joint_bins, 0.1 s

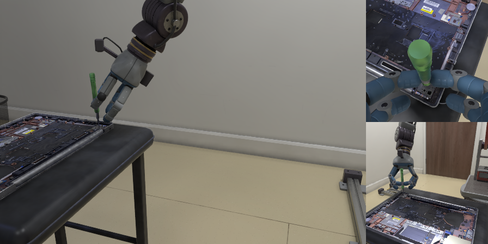R joints 49 90 72 79 36 -59, 784 -367 527, 53 27 -81, 45 -89 0, 6, tips 18 -12 130, 18 10 130, -18 31 140, -18 -29 139. Torso joints 436. Camera 374 237 751, 31 -89 -34, -94 -33 0

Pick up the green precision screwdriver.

124 124 130 114 116 143 0 128 128 128 128 128 128 128 128 128 128 128 128 128
